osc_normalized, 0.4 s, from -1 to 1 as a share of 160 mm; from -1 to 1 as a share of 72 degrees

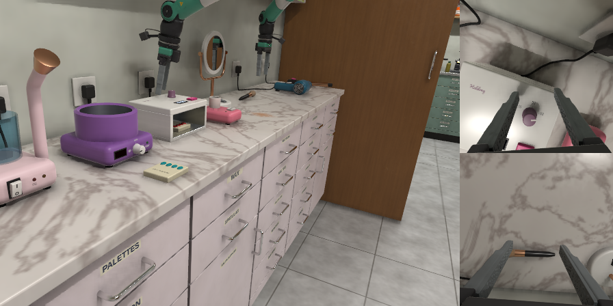R 345 -427 139, 0 0 -100, 0 100 0, 80. L 437 222 124, 19 1 -98, 42 -90 7, 60. Base. Camera -295 1148 323, 42 -84 -33, -88 -46 6

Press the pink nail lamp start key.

[0.000, 0.000, 0.000, 0.000, 0.000, 0.000, -1.00, -0.370, -0.022, 0.061, 0.007, -0.156, 0.000, 0.51, 0.000, 0.000, 0.000]
